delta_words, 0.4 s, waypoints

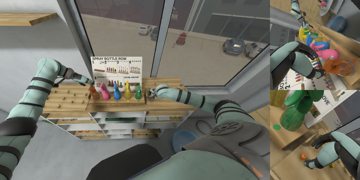R 141 575 441, 0 100 0, -20 0 98, 42, tips 12 13 105, 20 65 106, 6 69 106. L -306 427 424, 0 94 34, -100 0 1, 38, tips 13 -15 104, 18 -64 105, 3 -66 105. Base. Head -21 46. Camera 631, 1 74 67, 100 -1 0

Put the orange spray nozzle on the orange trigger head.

R down 3 near 1 tipaway 0 close 13t500505500i500495500m500490500 L right 0 close 10t500499500i500502500m500504500 B500500500
